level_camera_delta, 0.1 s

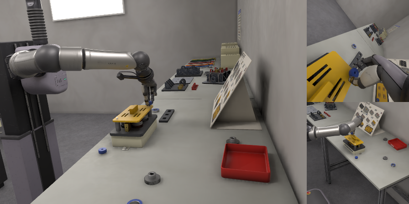R -39 262 1005, 0 100 0, 29 0 96, 20, tips 13 22 104, 21 56 105, 5 54 106, -8 36 47. Base. Camera 380, -2 25 97, 100 8 0

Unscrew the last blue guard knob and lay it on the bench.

R500497501500496500485t502516495i499492498m501491497r500500500 B500500500
